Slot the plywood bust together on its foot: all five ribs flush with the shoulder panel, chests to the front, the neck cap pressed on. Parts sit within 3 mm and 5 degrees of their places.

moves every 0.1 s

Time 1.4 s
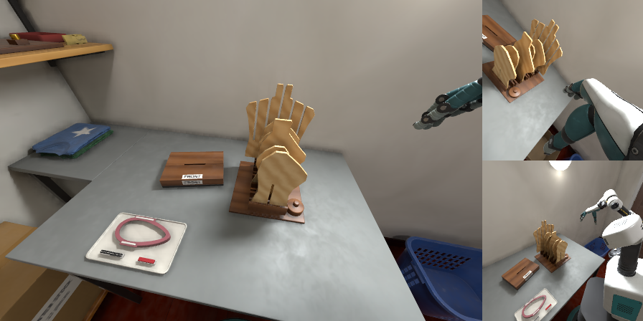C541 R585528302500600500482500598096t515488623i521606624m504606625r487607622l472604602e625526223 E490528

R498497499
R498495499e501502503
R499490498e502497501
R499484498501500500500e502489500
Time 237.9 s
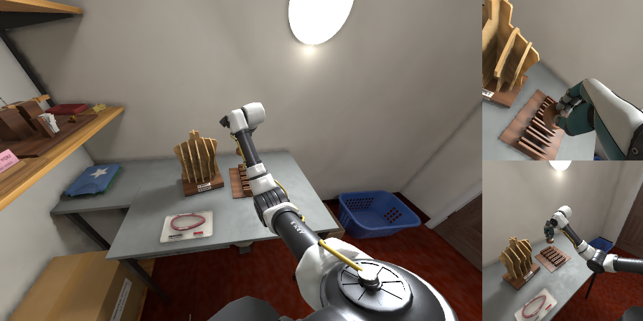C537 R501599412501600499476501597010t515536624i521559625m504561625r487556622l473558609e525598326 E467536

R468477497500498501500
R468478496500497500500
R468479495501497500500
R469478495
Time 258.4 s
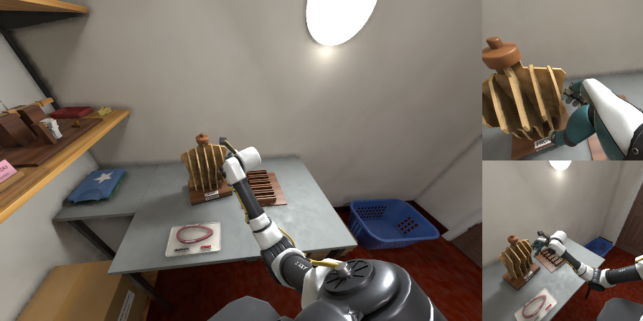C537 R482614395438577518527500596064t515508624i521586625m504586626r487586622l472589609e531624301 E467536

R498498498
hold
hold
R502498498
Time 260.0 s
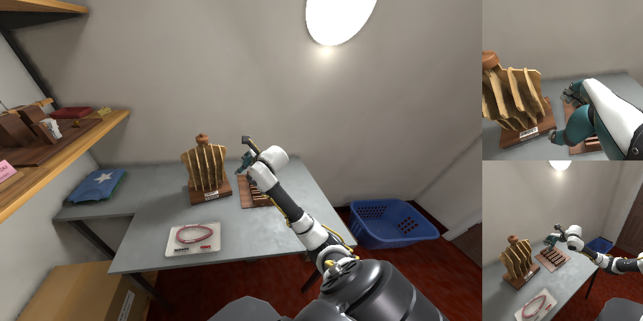C537 R501607386438577518527500596064t515508624i521586625m504586626r487586622l472589609e565618301 E467536

hold
hold
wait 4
R499498500
hold
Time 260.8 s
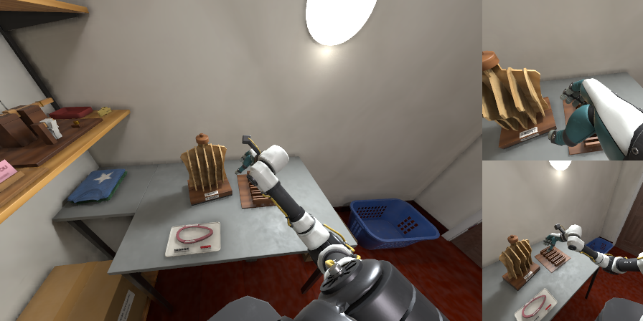C537 R501607386438577518527500596064t515508624i521586625m504586626r487586622l472589609e566618301 E467536

hold
hold
hold
hold
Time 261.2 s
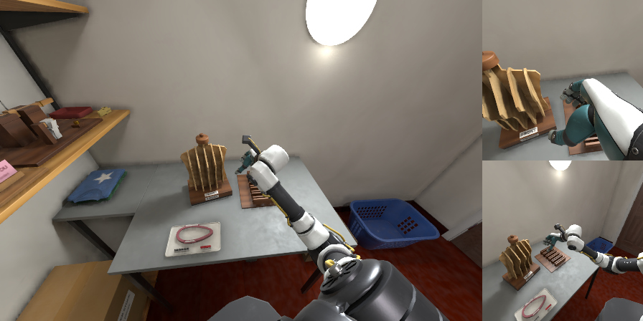C537 R501607386438577518527500596064t515508624i521586625m504586626r487586622l472589609e565618301 E467536

hold
hold
hold
hold
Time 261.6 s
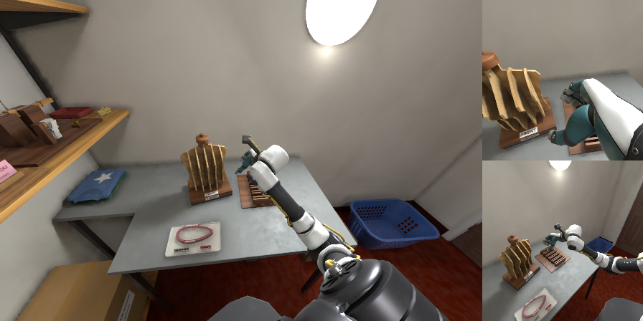C537 R501607386438577518527500596064t515508624i521586625m504586626r487586622l472589609e565618301 E467536

done
